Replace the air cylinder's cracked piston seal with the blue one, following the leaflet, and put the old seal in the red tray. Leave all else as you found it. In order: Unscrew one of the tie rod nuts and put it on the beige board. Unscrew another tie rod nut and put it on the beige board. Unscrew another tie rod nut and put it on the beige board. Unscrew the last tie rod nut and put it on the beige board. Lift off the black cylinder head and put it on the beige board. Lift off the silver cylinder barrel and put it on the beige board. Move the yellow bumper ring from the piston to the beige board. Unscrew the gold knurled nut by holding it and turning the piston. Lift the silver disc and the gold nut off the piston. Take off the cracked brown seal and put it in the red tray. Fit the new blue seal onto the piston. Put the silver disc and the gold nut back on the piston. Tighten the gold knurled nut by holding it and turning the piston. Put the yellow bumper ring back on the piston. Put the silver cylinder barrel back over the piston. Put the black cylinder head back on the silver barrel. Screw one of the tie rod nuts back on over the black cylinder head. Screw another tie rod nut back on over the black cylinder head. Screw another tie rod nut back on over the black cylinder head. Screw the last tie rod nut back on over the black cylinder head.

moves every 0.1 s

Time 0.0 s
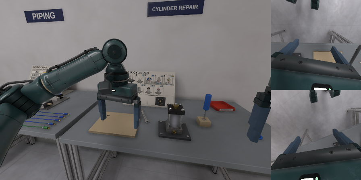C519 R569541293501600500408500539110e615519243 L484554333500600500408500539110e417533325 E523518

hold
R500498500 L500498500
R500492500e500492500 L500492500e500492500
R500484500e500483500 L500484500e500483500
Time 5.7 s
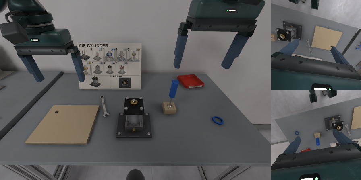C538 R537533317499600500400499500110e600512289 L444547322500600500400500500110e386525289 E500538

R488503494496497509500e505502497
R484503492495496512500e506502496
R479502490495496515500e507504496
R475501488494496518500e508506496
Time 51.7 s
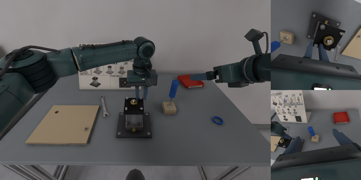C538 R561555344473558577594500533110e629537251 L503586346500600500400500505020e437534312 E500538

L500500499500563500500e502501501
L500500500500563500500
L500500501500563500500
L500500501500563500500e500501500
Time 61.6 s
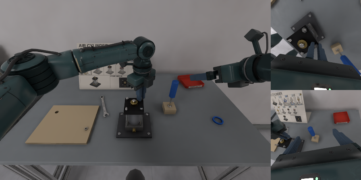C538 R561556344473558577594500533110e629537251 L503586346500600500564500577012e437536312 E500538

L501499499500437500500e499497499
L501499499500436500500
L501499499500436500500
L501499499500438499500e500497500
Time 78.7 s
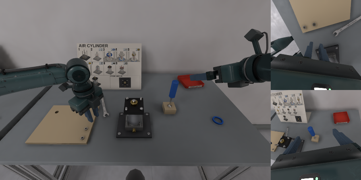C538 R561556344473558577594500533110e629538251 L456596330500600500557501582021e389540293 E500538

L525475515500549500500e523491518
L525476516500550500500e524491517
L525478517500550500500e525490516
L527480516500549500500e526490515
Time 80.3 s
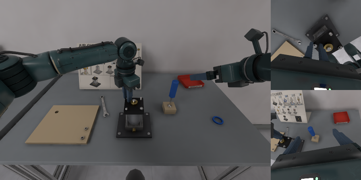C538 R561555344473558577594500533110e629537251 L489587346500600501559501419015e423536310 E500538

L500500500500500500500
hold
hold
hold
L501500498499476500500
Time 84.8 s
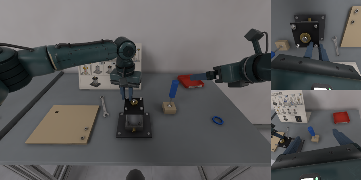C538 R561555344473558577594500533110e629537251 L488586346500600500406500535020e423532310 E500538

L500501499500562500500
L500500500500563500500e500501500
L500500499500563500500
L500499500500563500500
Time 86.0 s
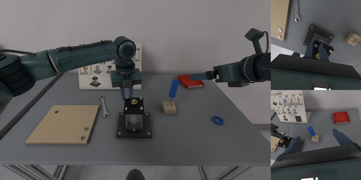C538 R561555344473558577594500533110e629537251 L488586346500600500600500509020e423536310 E500538

L500500500500561500500
L500500500500553500500
L500500499500541500500
L500501499500525500500
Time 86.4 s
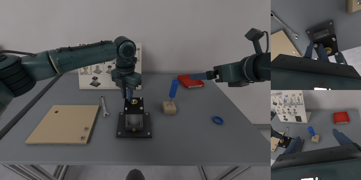C538 R561555344473558577594500533110e629537251 L489586346500600500579500439020e423536310 E500538

L500501500500512500480
L500500500500504500500
hold
hold
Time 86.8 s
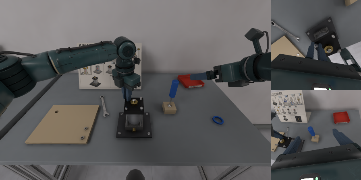C538 R561555344473558577594500533110e629537251 L488586346500600500572500430012e423536310 E500538

hold
hold
L500500499500475500500e500496500
L500500499500450500500
L500500499500439500500
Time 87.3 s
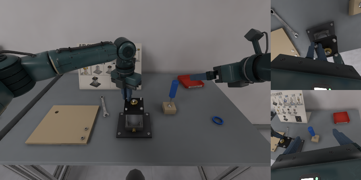C538 R561556344473558577594500533110e629537251 L488587346500600500591500458012e422536310 E500538

L500500499500438500500e501497500
L500499499500437500500
L500499500499437500500
L500499500500438500500
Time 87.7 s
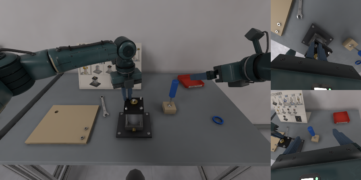C538 R561555344473558577594500533110e629537251 L488586346500600500589500545012e423535310 E500538

L499499500500437500500e500497500
L499499500500437500500
L499499500500437500500e499494499
L499499500500437500500
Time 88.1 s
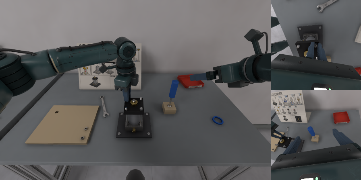C538 R561556344473558577594500533110e629537251 L488587346500600500521500598012e423534310 E500538

L499499499500437500500
L499499499500437500500e500497500
L499498499500438500500
L499498499499438500500
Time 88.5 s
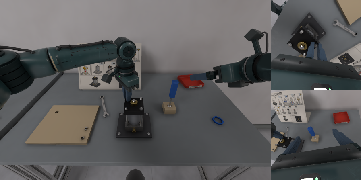C538 R561556344473558577594500533110e629537251 L488587346500600500436500577012e423533310 E500538

L499498499499437500500e500494499
L499498498500437500500
L499498498500437500500
L500498498499438500500
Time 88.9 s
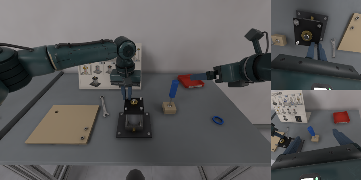C539 R561555344473558577594500533110e629537251 L488586346500600501400500499012e423531309 E500538

L500498498499437500500e500494499
L500498498500437500500
L501499499500439500500
L501499499500448500500e501494499
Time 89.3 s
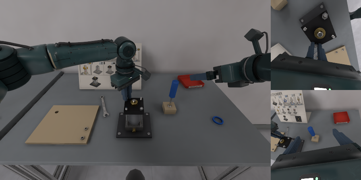C538 R561555344473558577594500533110e629537251 L488586346500600500439500421012e423530309 E500538

L501498499500460500500
L501499499500475499500
L501499499500488499514
L501499499500496500508
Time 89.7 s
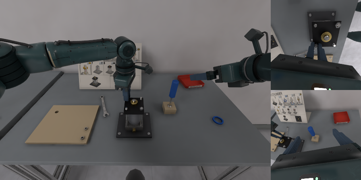C538 R561555344473558577594500533110e629537251 L488586346500600500475500403012e423529309 E500538

L501499499500499500500
hold
hold
hold
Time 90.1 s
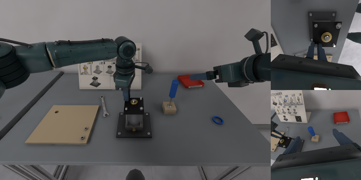C538 R561555344473558577594500533110e629537251 L489586346500600500476500403013e423529309 E500538

hold
hold
L500500500500504500500
L500500500500525500500
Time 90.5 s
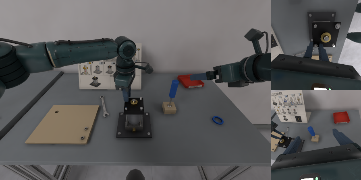C538 R561555344473558577594500533110e629537251 L489586346500600500474500403020e423529309 E500538

L500500500500548500500
L499500500500560500500e498503500
L500500500500562500500
L500500500500563500500
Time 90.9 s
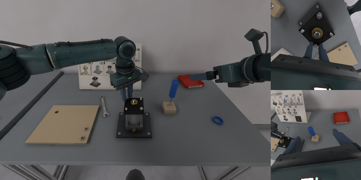C538 R561555344473558577594500533110e629537251 L489586346500600501414500448020e423530309 E500538

L501500499500563500500e501504501
L500500500500562500500
L500500500500562500500
L499500500500563501500e500501500
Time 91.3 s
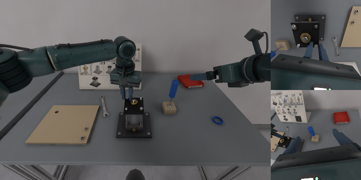C538 R561555344473558577594500533110e629537251 L488586346501600500406501535020e422533310 E500538

L500499500500563500500
L500499500500563500500
L500499501500563500500
L500500501500563500500e500502500
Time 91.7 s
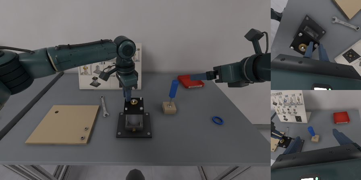C538 R561555344473558577594500533110e629537251 L488586346500600500469500595020e422534310 E500538

L500500500500563500500
L500500500500563500500
L499500500500562500500e500500500
L500500500501562500500
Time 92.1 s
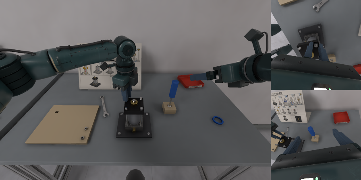C538 R561555344473558577594500533110e629537251 L488586346500600499556501583020e423534310 E500538

L500500500501562500500
L500501499500563500500
L500500500500563500500e500500500
L500500499500562500500
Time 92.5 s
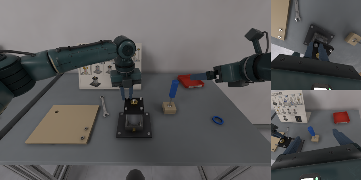C538 R561555344473558577594500533110e629537251 L488586346500600500600500509020e423535310 E500538

L500500499500561500500
L500500500500552500500
L500500501500541500500e500500500
L501500500500525500500
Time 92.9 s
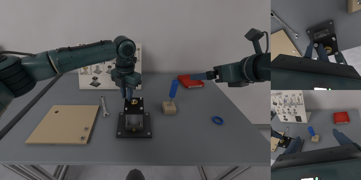C538 R561555344473558577594500533110e629537251 L488586346500600500579500439020e423536310 E500538

L501500500500512500480
L500501500500504500500
hold
L501500499
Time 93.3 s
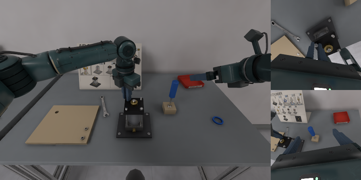C538 R561556344473558577594500533110e630537251 L488586346500600500572500430012e423536310 E500538

hold
hold
L501500499500475500500
L501500499500450500500e501496500
L501500500500438500500
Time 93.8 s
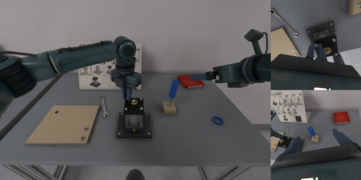C538 R561556344473558577594500533110e630537251 L488586346500600500591500458012e423536310 E500538

L500500500500438500500
L500500500500437500500
L500500500500437500500e500498500
L500500500500437500500
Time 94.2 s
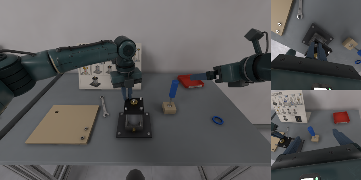C538 R561555344473558577594500533110e629537251 L488586346500600500589500545012e423535310 E500538

L500500500500437500500e499496499
L499500500500437500500
L499500500500438500500
L499500500500437500500e500497500
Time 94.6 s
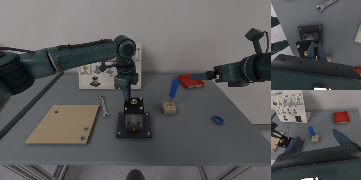C538 R561555344473558577594500533110e629537251 L488585346500600500521500598012e423534310 E500538

L499500499500437500500
L499500499500437500500e499494499
L499500499499437500500
L499500498499437500500
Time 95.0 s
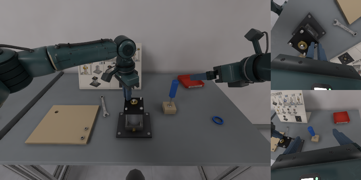C538 R561555344473558577594500533110e629537251 L488585346501600500436500577012e423532310 E500538

L499500498499437500500
L499500498499437500500e501495500
L499500498499438500500
L500500498499437500500
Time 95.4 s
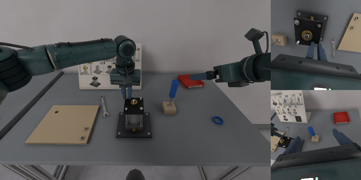C538 R561555344473558577594500533110e629537251 L488586346500600501400500498012e423531310 E500538

L500500498499437500500e501497500
L500500498499437500500
L500501498500439500500e500494499
L501501498500448500500
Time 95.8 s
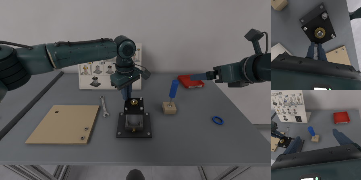C538 R561555344473558577594500533110e629537251 L488586346500600501438501421012e423530309 E500538

L501501498499459500500
L501501498499475500500
L501501498500488500514
L501501498500497500508
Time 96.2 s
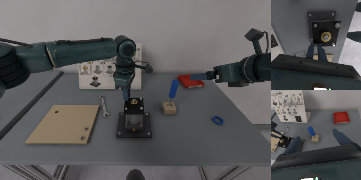C538 R561555344473558577594500533110e629537251 L489586346500600501475500403018e423529309 E500538

hold
hold
L500500500500504500500
L500500500500525500500
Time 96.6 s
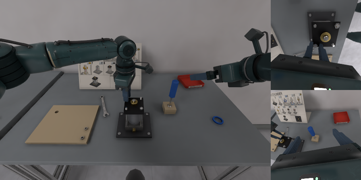C538 R561555344473558577594500533110e629537251 L489586346500600501474500404020e423529309 E500538

L500500501499548500500e500502500
L500500501499560500500
L500500500500562500500
L500500500500562500500e499503500
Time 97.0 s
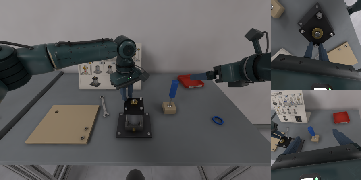C538 R561555344473558577594500533110e629537251 L489586346500600500414500449020e423531310 E500538

L500499500500562500500
L500499500500563500500
L500500500500563500500e499503500
L500500500500563500500
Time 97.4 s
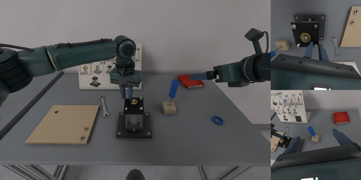C538 R561555344473558577594500533110e629537251 L488586346500600500406500535020e423532310 E500538

L500500500500562500500
L501500500500563500500e500501500
L500500501500563500500
L500500500500563500500
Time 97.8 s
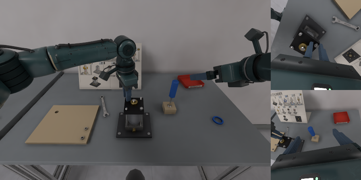C538 R561555344473558577594500533110e629537251 L488585346500600500469500595020e423533310 E500538

L500501500500563500500
L500500500500563500500e500501500
L500500500500563500500
L500499500501562500500
